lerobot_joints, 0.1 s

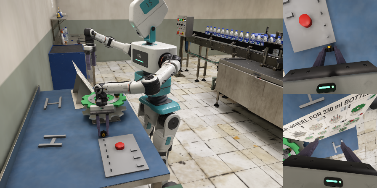R joints 110 77 -85 114 -76 111 79, 360 -380 257, 0 0 -100, -64 -77 0, 98. L joints 81 34 -96 89 70 -88 127, 518 225 21, 9 24 -97, 93 -36 0, 35. Torso joints 400. Base. Camera 897 1263 699, -48 -79 -37, -86 52 1
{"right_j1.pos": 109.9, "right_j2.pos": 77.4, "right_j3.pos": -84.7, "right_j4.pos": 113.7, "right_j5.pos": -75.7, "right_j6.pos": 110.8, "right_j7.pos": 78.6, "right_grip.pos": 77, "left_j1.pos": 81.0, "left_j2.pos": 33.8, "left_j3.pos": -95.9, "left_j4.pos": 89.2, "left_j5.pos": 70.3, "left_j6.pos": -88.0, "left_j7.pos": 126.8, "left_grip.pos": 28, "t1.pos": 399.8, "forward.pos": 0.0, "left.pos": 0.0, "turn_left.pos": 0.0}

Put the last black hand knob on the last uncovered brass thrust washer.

{"right_j1.pos": 109.6, "right_j2.pos": 77.6, "right_j3.pos": -84.9, "right_j4.pos": 114.0, "right_j5.pos": -75.9, "right_j6.pos": 110.4, "right_j7.pos": 78.6, "right_grip.pos": 77, "left_j1.pos": 83.4, "left_j2.pos": 34.7, "left_j3.pos": -95.2, "left_j4.pos": 90.6, "left_j5.pos": 72.9, "left_j6.pos": -89.3, "left_j7.pos": 126.4, "left_grip.pos": 0, "t1.pos": 402.8, "forward.pos": 0.0, "left.pos": 0.0, "turn_left.pos": 0.0}
